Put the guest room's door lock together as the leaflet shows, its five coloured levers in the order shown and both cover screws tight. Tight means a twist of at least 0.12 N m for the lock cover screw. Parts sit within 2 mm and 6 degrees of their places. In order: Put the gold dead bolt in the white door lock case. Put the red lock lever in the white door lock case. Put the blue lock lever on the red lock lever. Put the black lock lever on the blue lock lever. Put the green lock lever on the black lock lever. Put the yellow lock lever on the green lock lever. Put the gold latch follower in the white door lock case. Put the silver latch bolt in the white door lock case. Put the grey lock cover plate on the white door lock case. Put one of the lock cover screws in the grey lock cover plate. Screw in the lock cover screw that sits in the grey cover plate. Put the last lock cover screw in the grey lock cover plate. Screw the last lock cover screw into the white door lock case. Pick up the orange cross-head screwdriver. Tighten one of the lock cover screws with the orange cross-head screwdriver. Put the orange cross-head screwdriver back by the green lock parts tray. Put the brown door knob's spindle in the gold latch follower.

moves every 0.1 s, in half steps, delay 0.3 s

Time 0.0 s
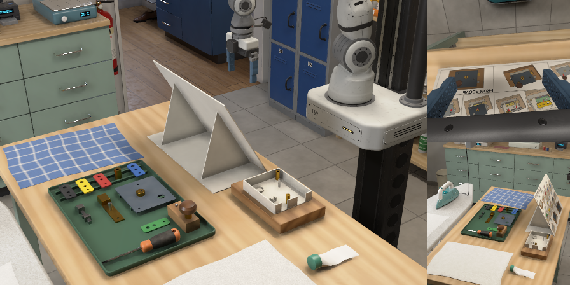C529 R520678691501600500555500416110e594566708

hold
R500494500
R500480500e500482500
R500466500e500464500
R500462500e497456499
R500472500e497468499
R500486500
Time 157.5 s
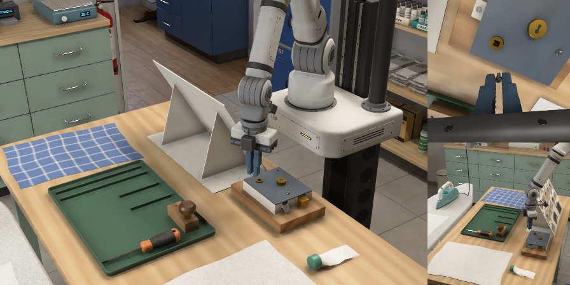C529 R525705592500600500592500460008e550572642

R555510568500410500500
R545522555500428500500
R531530538500452500500
R515524519502476499500
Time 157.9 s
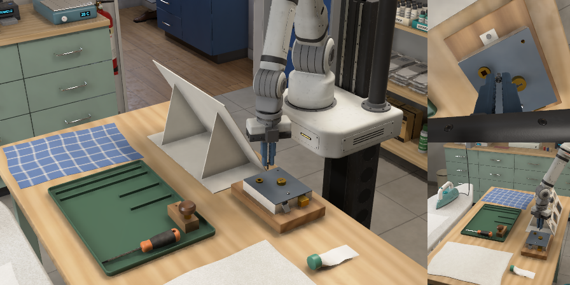C529 R535705604500600500597500526008e555567649

hold
hold
hold
hold
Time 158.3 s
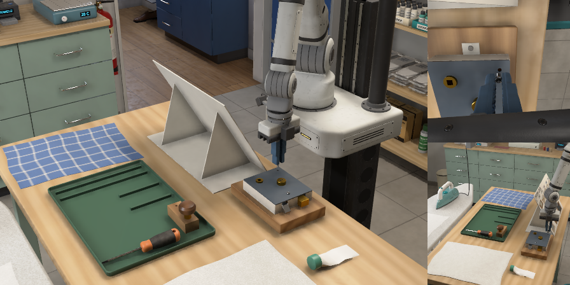C529 R542710612501600500580499560008e557567649

R500506500
R500512500499500503500
hold
R500504500
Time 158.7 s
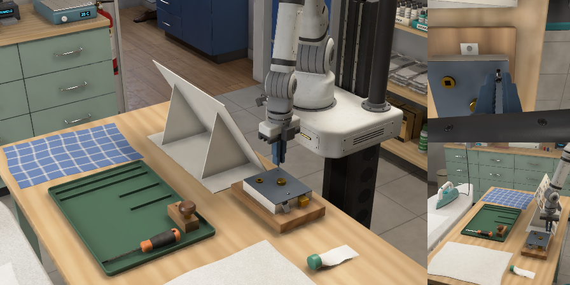C529 R542710613501600501580499560008e557567649

hold
hold
hold
hold
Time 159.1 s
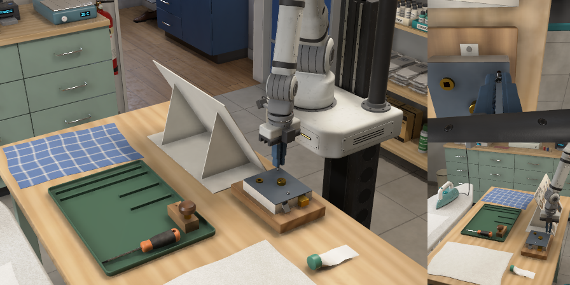C529 R542712613500600500580500560008e556568647

R498500501
R498504501
R498508501
R501512502
R500512500
R500512500
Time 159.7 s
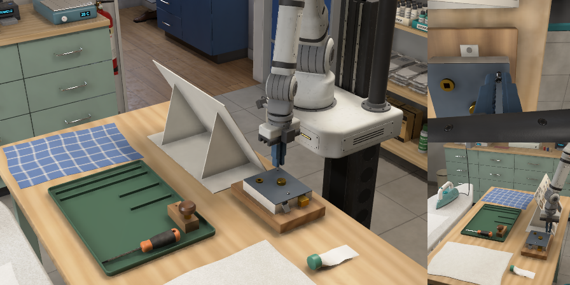C529 R542712613500600500580500560008e556568647

R500512500
R500510500
hold
R500500500
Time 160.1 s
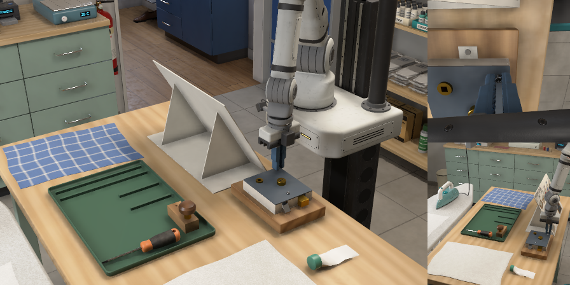C529 R542714613500600500580500560008e555569645

hold
hold
hold
hold
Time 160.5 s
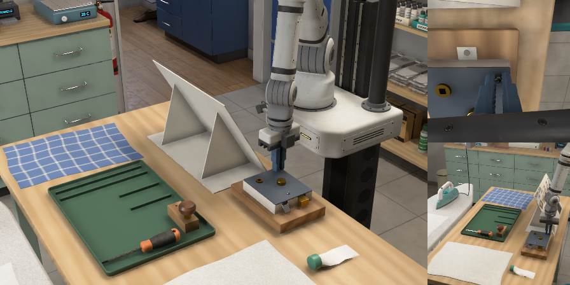C529 R542715613500600500580500560008e555570644

hold
R500500500500548500500
R500500500499596498500
R501500502499622498500
R501500502499624498500
R501500502499624498500
R501500502499624498500
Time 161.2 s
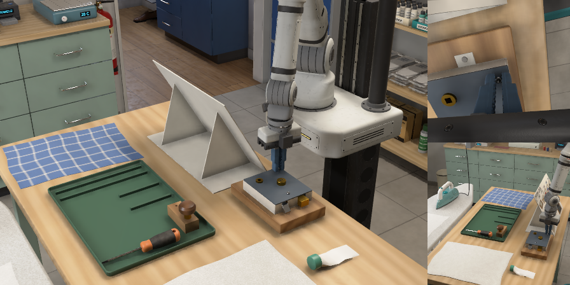C529 R542715613500600500598500522008e555570644

R501500502501626497500
R501500502501626497500
R501500502501624497500
R503498501499624498500
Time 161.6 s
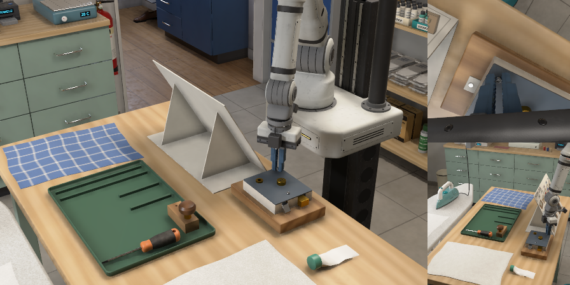C529 R542716613500600500586500449008e555570644

R503498501499624498500
R503498501500624500500
R502498499500624500500
R502498499499626498500
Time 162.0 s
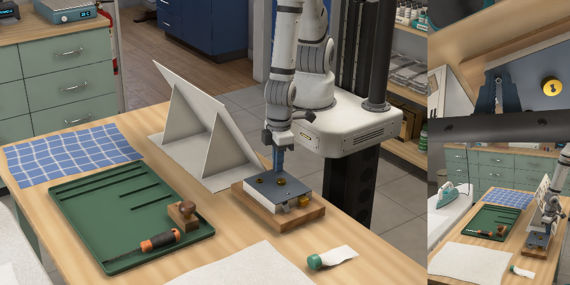C529 R542716613500600500516500401008e554570644

R502498499499626498500
R502498499499624498500
R502498499499624498500
R502498499499616498514
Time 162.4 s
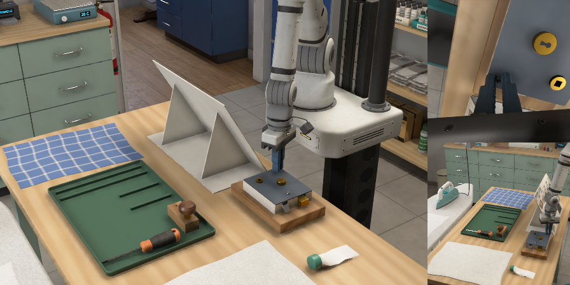C529 R542716613500600500434500425008e555570644

R502498499500576500506
R502498499500532500500
hold
R498500501500492500500
